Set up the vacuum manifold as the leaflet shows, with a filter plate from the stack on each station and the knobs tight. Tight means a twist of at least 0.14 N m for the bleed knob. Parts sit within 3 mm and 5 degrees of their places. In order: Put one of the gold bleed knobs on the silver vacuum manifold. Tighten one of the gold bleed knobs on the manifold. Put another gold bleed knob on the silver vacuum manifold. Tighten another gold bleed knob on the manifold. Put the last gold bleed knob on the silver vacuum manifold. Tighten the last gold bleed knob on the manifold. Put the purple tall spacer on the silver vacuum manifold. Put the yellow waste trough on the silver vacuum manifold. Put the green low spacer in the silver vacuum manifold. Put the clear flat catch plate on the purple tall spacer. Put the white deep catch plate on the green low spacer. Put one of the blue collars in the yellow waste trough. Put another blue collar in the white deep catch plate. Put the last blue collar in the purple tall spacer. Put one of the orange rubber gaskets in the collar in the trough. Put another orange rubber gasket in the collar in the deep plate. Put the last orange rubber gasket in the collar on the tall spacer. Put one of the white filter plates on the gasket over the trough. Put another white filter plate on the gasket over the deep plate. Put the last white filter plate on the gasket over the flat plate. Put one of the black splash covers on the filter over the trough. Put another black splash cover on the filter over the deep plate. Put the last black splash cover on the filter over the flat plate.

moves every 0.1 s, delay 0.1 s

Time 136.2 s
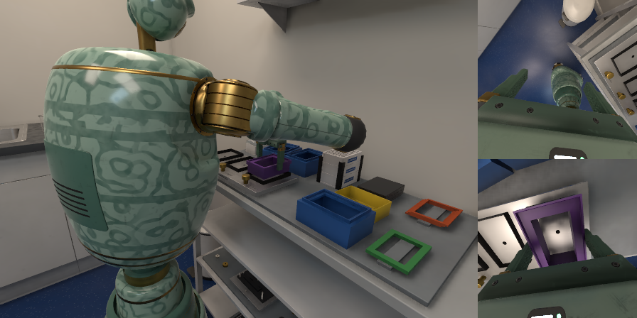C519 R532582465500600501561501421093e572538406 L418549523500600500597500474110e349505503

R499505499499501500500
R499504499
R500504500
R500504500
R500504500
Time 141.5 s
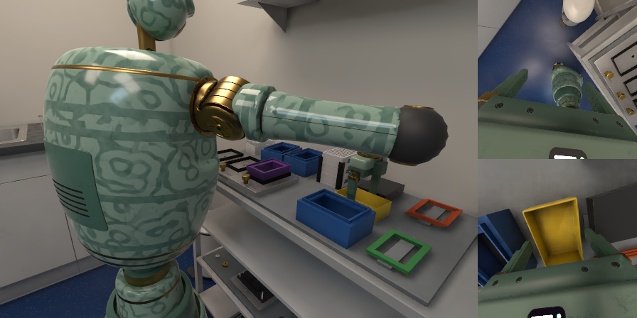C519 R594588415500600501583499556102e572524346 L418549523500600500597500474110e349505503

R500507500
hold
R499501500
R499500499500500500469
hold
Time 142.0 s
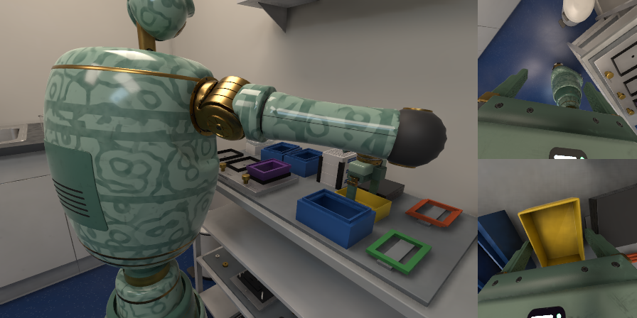C519 R594590415500600501583499556102e572525347 L418549523500600500597500474110e349505503

R500499500
hold
hold
hold
R500490500
R500478500
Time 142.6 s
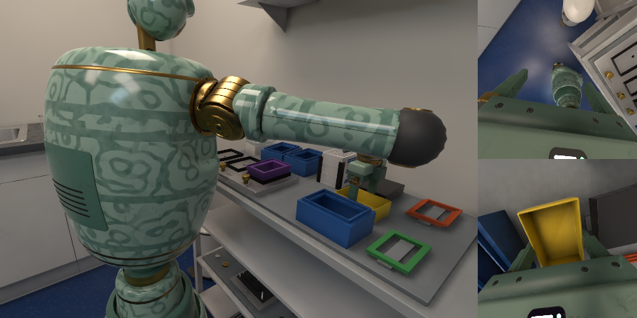C519 R594590415500600501583499556084e572525347 L418549523500600500597500474110e349505503

R500465499
R500455500
R500448500
R499446501
R493453508500503501500
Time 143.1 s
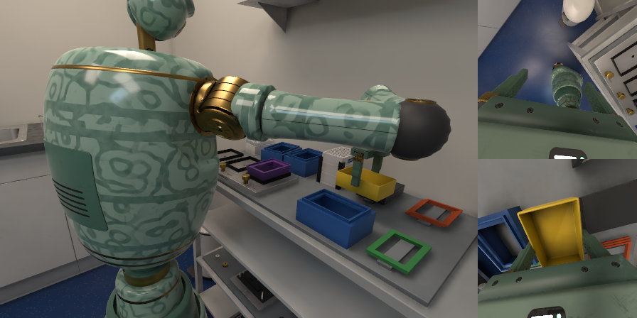C519 R593571415500600502583499556084e571521346 L418549523500600500597500474110e349505503

R485464517500506501500
R476479528500510500500
R469492536500514500500
R465497541500516500500
R463498542500516500500e510498538
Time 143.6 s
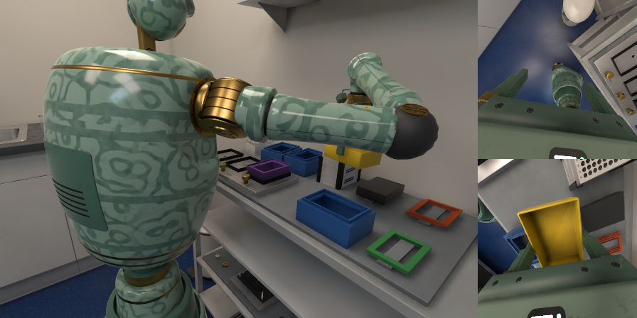C519 R583555425500600502590499543084e576525358 L418549523500600500597500474110e349505503

R462499542500516500500e509494540
R462499541501516500500e506496544
R462499542501516501500
R463499541501516501500
R463500540501516501500
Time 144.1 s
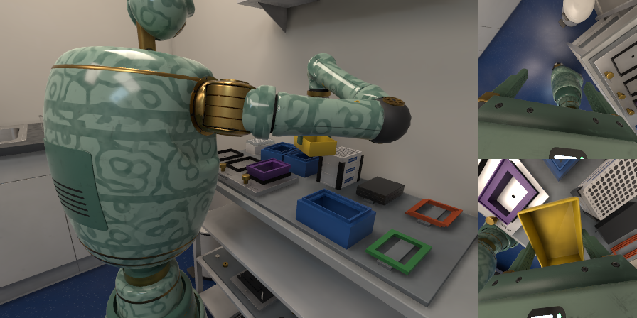C519 R562554447500600501599499514084e579524381 L418549523500600500597500474110e349505503

R463499541501516500500
R462499542501516500500e491494550
R462500541501516501500e487496549
R462500541501516501500e484494547
R463499541501516500500e480492546
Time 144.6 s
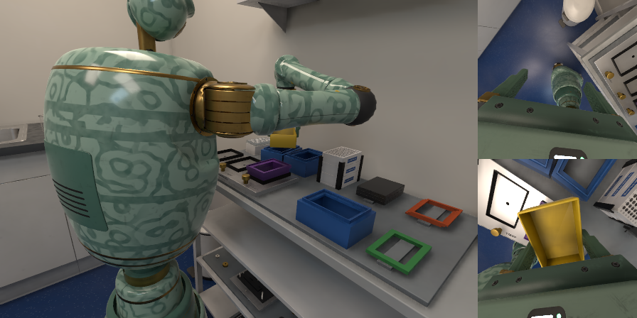C519 R541554469500600501599500483084e574520408 L418549523500600500597500474110e349505503

R462499541501516500500e477493544
R462500541501516501500e473494543
R463500541502516501500e470494541
R463500541502516500500e467494539
R463499541501516500500e463494537
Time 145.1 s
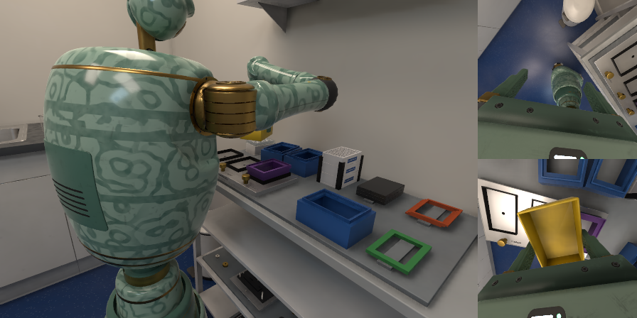C519 R520554490500600500589500454084e558515432 L418549523500600500597500474110e349505503

R462500541501516501500
R462500541502517501500
R464500539502516500500
R468503535502515500500
R474510529501513501500
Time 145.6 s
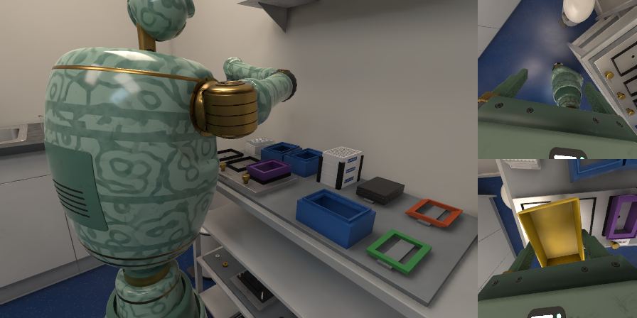C519 R498554512500600500570500429084e533511450 L418549523500600500597500474110e349505503

R483528519501508501500
R491543510
R497547505
R499542501
R500530500
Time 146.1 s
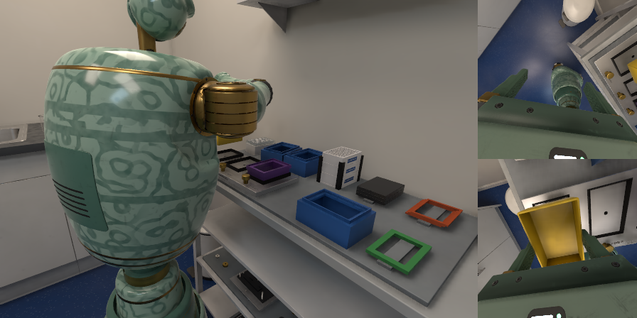C519 R490570521500600501561500421084e519520455 L418549523500600500597500474110e349505503

R500518499
R500508499
hold
hold
hold
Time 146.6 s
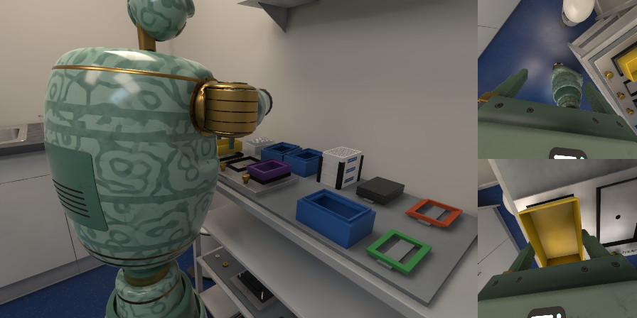C519 R490580521500600501561501421084e520525455 L417549523500600500597500474110e349505503

R500501499
R500503500501500499500
R500504500
R500505499
R500505499500500499500
R500504500
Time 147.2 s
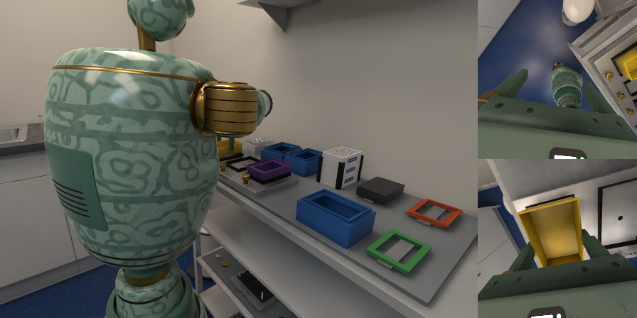C519 R490582521501600502561501421084e520526455 L417549523500600500597500474110e349505503

R499504500
R500505500
R501505500
R501505499
R501504499
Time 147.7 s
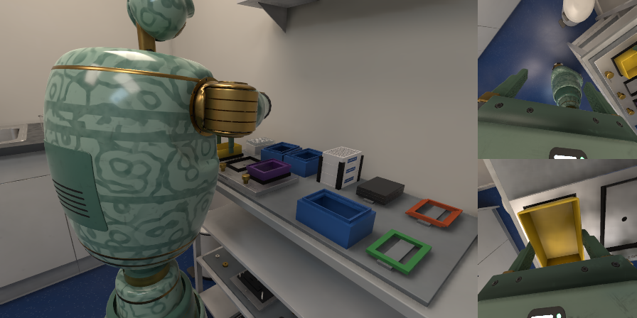C519 R489585521501600502561501421084e519528455 L417549523500600500597500474110e349505503

hold
R500499500
hold
hold
hold
hold
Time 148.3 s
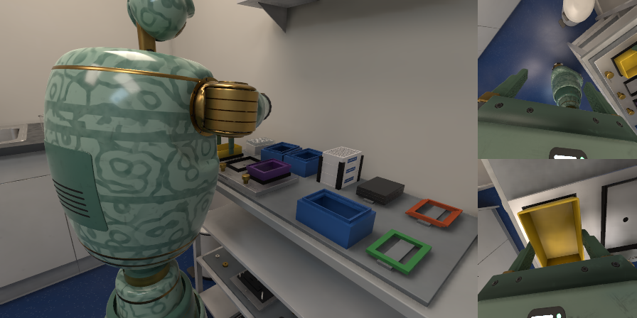C519 R489585521501600502561501421084e519528455 L417549523500600500597500474110e349505503

hold
R500500500500500500515
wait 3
R500499499
hold
hold
R500490500
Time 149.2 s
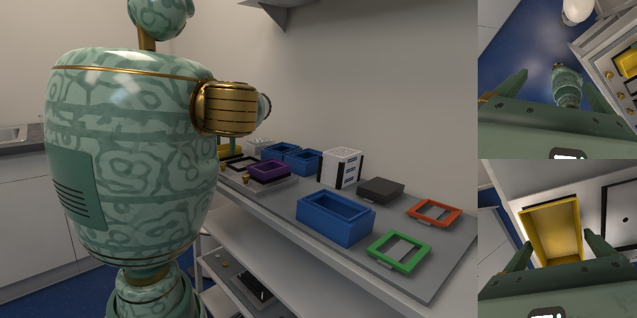C519 R490585521501600502561501421099e519528455 L418549523500600500597500474110e349505503

R501479498
R506470491
R512467483
R522478470
R529492460
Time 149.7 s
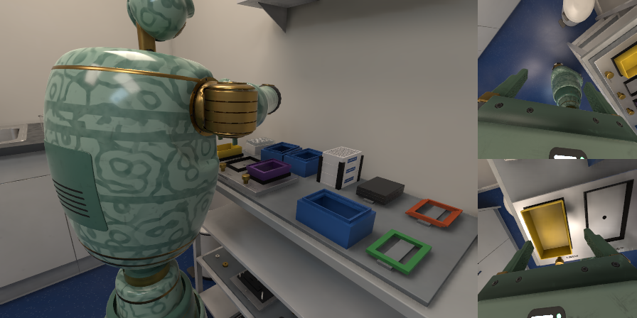C519 R493573516501600502561501421099e526522453 L417549523500600500597500474110e349505503

R533498455
R532500454
R531500454499500501500
R532500454
R533500453
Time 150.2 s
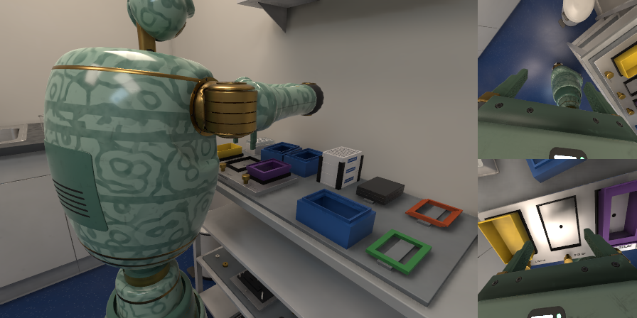C519 R512572492501600503561502421099e554520437 L417549523500600500597500474110e349505503

R532501453e531502456
R532501454e527504454
R533500454e524502451
R532500454e521501448
R532501453e517502445
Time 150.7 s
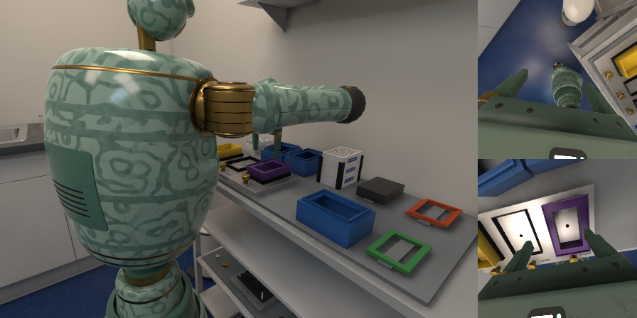C519 R531572469501600503561502421099e572520412 L418549523500600500597500474110e349505503

R533501453
R533500453
R532500453
R531501453
R530501452
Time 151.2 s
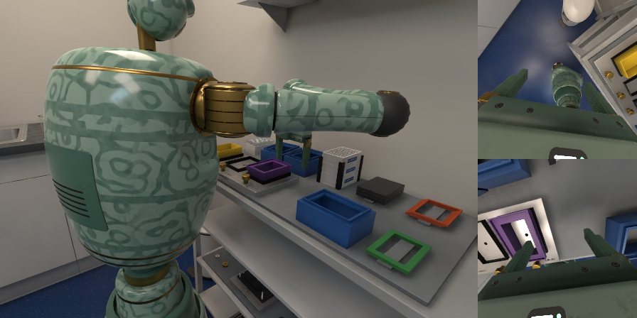C519 R549572444501600503561502421099e579521381 L418549523500600500597500474110e349505503

R530500452499500501492
R529500451
R528501451498500500488
R528501450
R527500450499500500488
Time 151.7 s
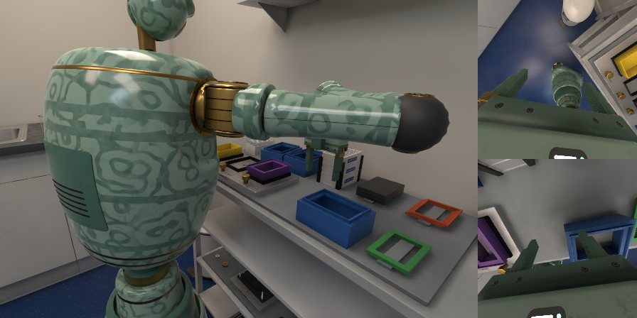C519 R566572419500600502561502421079e573520349 L418549523500600500597500474110e349505503

R526500449
R525501449499501500487
R524501449e470499467
R523500449499500500486e471502472
R523500448e472501476
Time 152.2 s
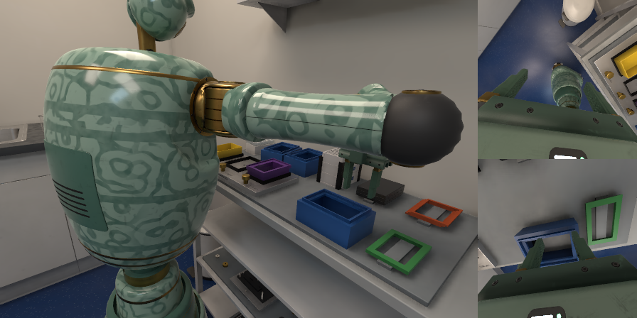C519 R581573392500600502561502421042e558517326 L418549523500600500597500474110e349505503

R521502450500500500489e475501481
R520510453e478504484
R518519459499500499500e484507489
R511530474e491509494
R504536490e498510499
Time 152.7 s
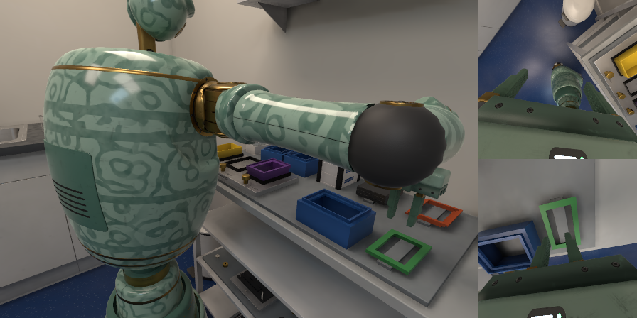C519 R593579369500600503561502421029e545519315 L418549523500600500597500474110e349505503

R501528499
R500516500
R500507500
hold
hold
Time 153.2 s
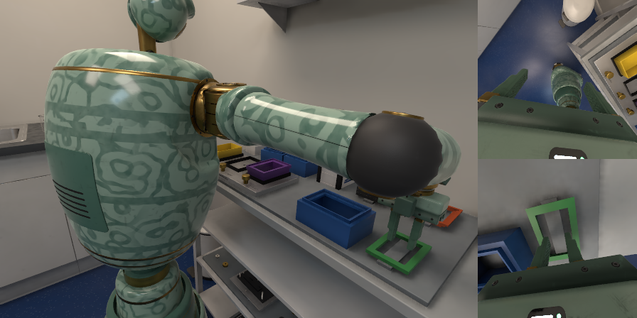C519 R594590368500600502561502421029e545522315 L418549523500600500597500474110e349506503

hold
hold
R499505499
R499510499
R500511500
R500508500
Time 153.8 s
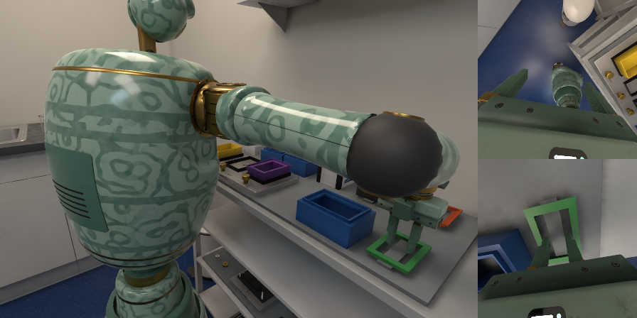C519 R594593368500600502561502421029e546522315 L418549523500600500597500474110e349506503

R499504500
R499501500500500500517
hold
R499499499
hold
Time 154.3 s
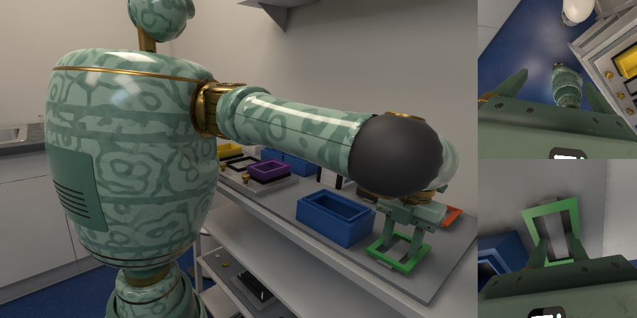C519 R593594368500600502561502421041e546522315 L418549523500600500597500474110e349506503

hold
R500500500
hold
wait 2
R500490500
R500479500e497499498
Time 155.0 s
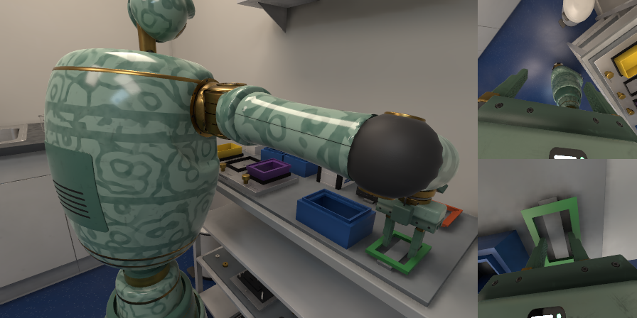C519 R593594368500600502561502421041e546522315 L418549523500600500597500474110e349506503

R499467500e497496498
R499458503e499491499
R494458514e503489502
R488465528e510490506
R483481540e517493511
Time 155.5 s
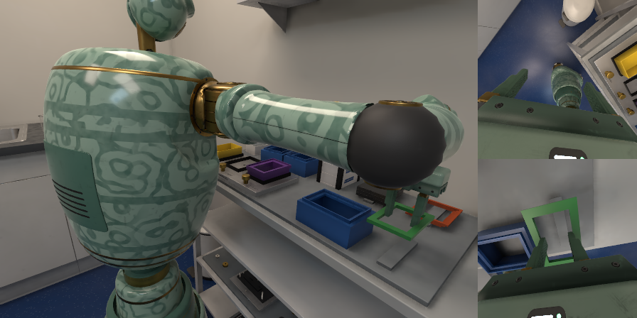C519 R591575371501600502561501421041e545519315 L417549523500600500597500474110e349506503

R480493547e523495516
R478500550e527498521
R478499552e530500526
R477499550
R476500549
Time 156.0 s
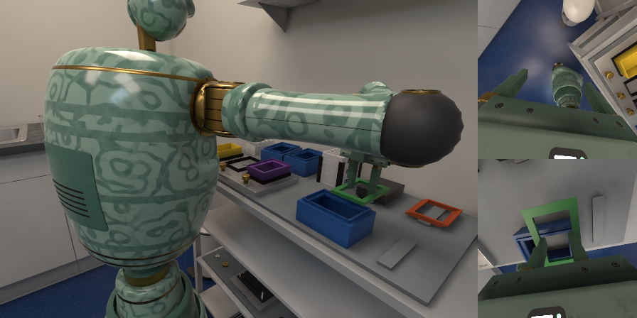C519 R579571397500600501561501421041e557517325 L418549523500600500597500474110e349505503

R475499549
R474499549
R474499548
R473499547
R472499547e520505552
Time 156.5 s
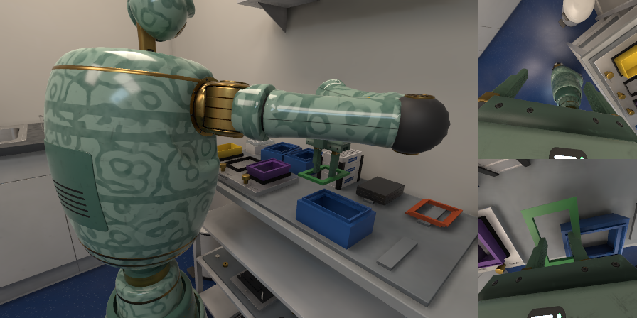C519 R564571422500600500561500421041e573520348 L418549523500600500597500474110e349505503

R471499546
R471499545
R470500545
R469500545
R469499544
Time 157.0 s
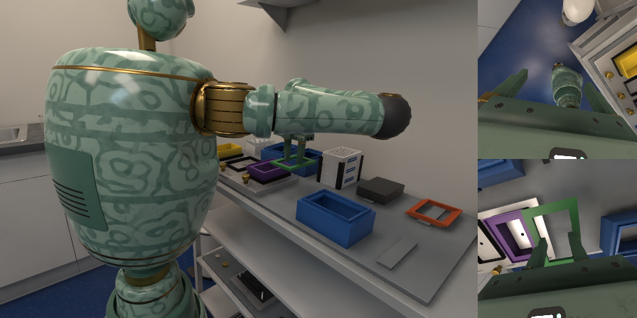C519 R547571447500600500561500421041e579522379 L418549523500600500597500474110e349505503

R468499545
R469499544
R469499544
R469500543
R468499544e477502548
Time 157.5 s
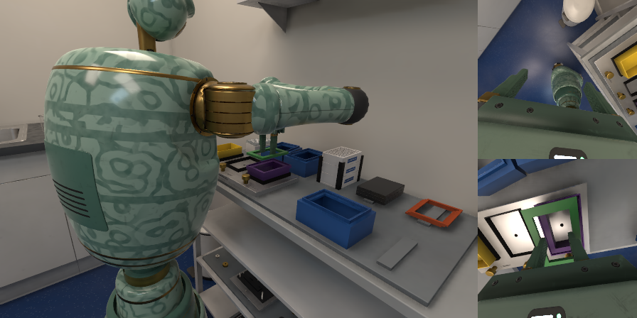C519 R528571470500600500561500421041e573521410 L418549523500600500597500474110e349505503

R469500543
R471506541
R474513537
R483525524
R493532511
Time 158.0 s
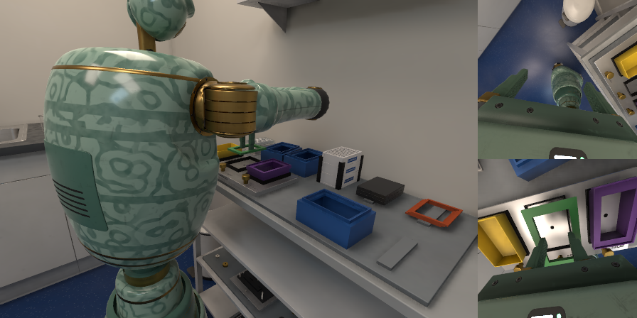C519 R511575491500600500561500421041e557522434 L417549523500600500597500474110e349505503

R500527503
R502515500
R501507499e501509497
hold
hold
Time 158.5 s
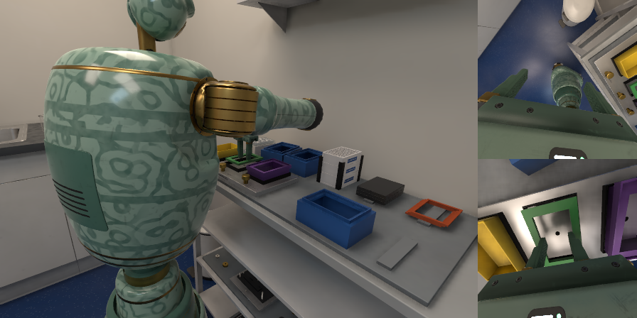C519 R510585493499600500561501421041e554531435 L417549523500600500597500474110e349505503

R501500500
hold
hold
R500500499
R500502499
R500504499
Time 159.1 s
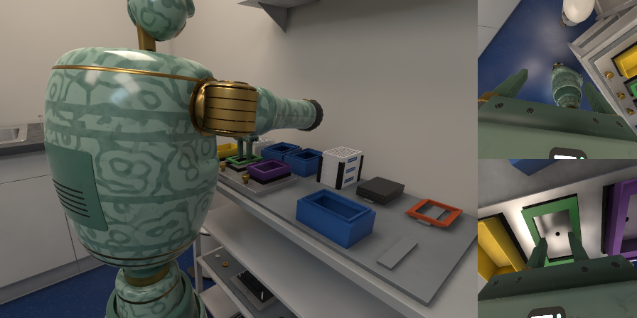C519 R511585493499600501561501421041e554531435 L417549523500600500597500474110e349505503

R500505499
R499505499
R499505499
R500505499
R500505500
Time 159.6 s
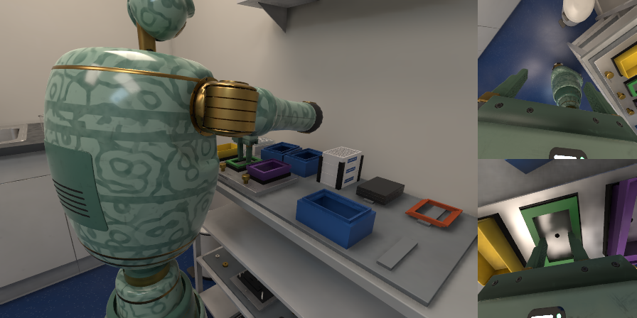C519 R510588493499600501561501421041e554533435 L418549523500600500597500474110e349505503

R500505500
R500505499
R500504499
hold
hold
